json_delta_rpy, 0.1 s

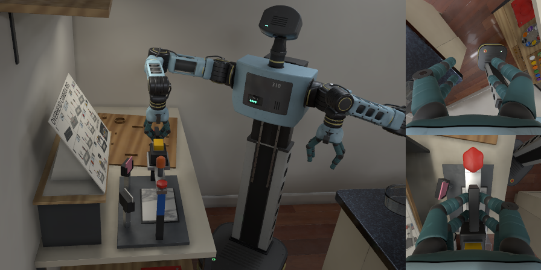R 459 -306 276, -14 -8 -99, -61 79 2, 9, tips 19 -12 130, 19 13 130, -19 13 130, -19 -12 130. L 361 300 335, 0 0 -100, 0 -100 0, 60, tips 19 38 131, 19 -38 131, -19 -37 131, -19 38 131. Base. Camera 1579 399 978, -81 -37 -46, -45 89 9

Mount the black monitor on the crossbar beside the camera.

{"right": {"grip": 0.00, "thumb": {"thumb_x": 0.0, "thumb_y": -12.3, "thumb_z": 8.1}, "index": {"index_x": 0.0, "index_y": 16.5, "index_z": 19.6}, "middle": {"middle_x": 0.0, "middle_y": 16.7, "middle_z": 19.8}, "ring": {"ring_x": 0.0, "ring_y": -17.2, "ring_z": 18.1}}}
